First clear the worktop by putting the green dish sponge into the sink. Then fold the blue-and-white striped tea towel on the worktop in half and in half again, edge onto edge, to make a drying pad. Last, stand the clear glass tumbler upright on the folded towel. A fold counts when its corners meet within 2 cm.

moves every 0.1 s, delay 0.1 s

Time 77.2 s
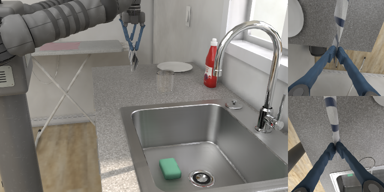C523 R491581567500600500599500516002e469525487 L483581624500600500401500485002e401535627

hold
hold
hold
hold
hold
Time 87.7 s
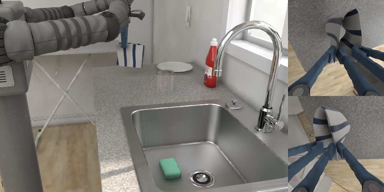C523 R478581590501594533506533406002e471543487 L477584604499593463491463408002e398548630

R495526497511500500500 L495523488511500500500
R495527492510500500500 L495520486512500500500
R495526489510500500500 L495517483514500499500
R496525487512500500500 L495515480514500499500
R496523485513499500500 L495513477514500500500
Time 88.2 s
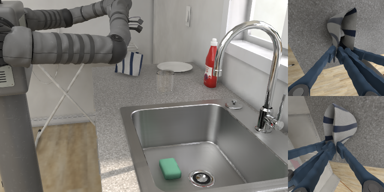C523 R476592591502585552505552415002e477561477 L475594598500598480491480403002e397552630

R496522484514499501500 L495512475513501500500
R496521483514499500500 L496510473512501500500
R496521483514499500500 L496509472512501500500
R496520482514499500500 L495507471511501500500
R496520482514499500500 L495507470511501500500
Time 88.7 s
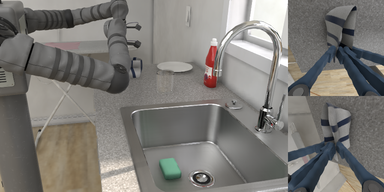C523 R474601582502572569505569428002e479581459 L473600589500600501492501400002e401552628

R497518481514499500500 L496507470510501500500e523492489
R497517480513500500500 L496507470510501501500e525487487
R498516480513500500500 L496507471509501501500e524484487
R497514479513500499500 L495508472508501500500e524484486
R498514477511500499500 L496508473507501500500e522486486
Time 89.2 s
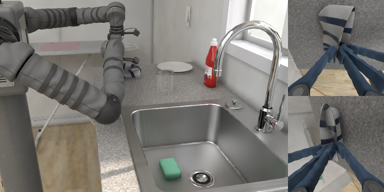C523 R473608573502557582505582443002e472600441 L471603577500599517491517402002e411549623

R498513476508499500500 L496508474505500500500
R500500500500500500500 L500500501498501501500e497503502
hold
R502499508 L502499508496501501500
hold
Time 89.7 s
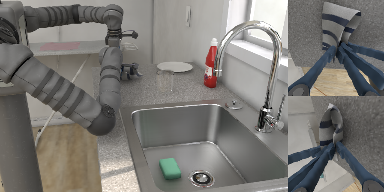C523 R473610568503553585506585447002e470604434 L470604573501598521491521403002e414546621

R498499504 L501500501
R500500500
hold
L501501501
hold
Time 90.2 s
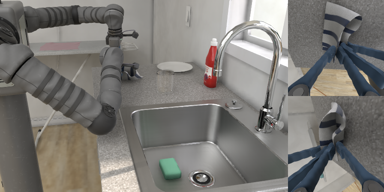C523 R472610570502552585506585448002e470604435 L471604574501598520491520402002e413546621

hold
R501501500
hold
hold
hold
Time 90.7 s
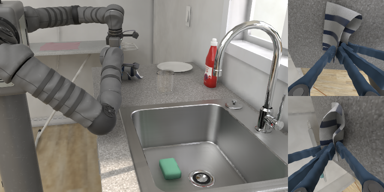C523 R473610570502552585506585448002e470604435 L471604574501598520491520402002e413546621

hold
hold
R500501499
hold
hold
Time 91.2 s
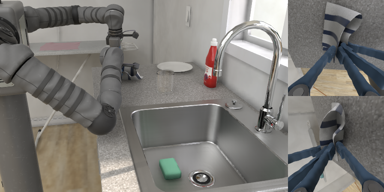C523 R473610570503552585506585448002e470604435 L471604574501598520491520402002e413546621

hold
hold
hold
hold
hold
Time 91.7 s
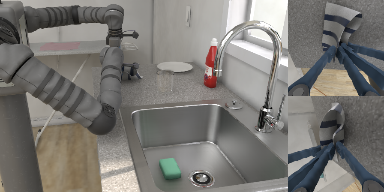C523 R473610570502552585506585448002e470604435 L471604574501598520491520402002e413546622

hold
hold
hold
hold
hold
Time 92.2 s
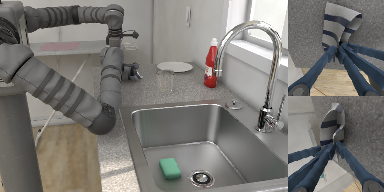C523 R473610570502552585506585448002e470604435 L471604574501598520491520402002e413546621

hold
hold
hold
hold
hold
